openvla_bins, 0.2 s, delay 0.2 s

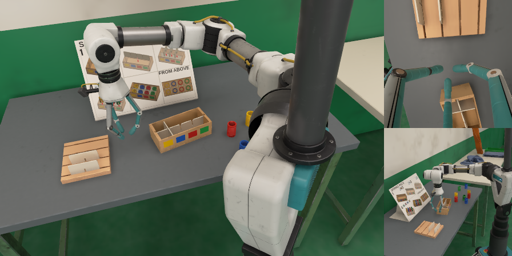R -214 15 916, 4 74 67, 33 -64 69, 22, tips 0 -17 200, 15 9 200, -15 9 199. Base. Camera 713, -3 -74 -67

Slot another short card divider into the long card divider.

107 133 124 127 108 110 32 128 128 128 128 128 128 128 128 128 128 128 128
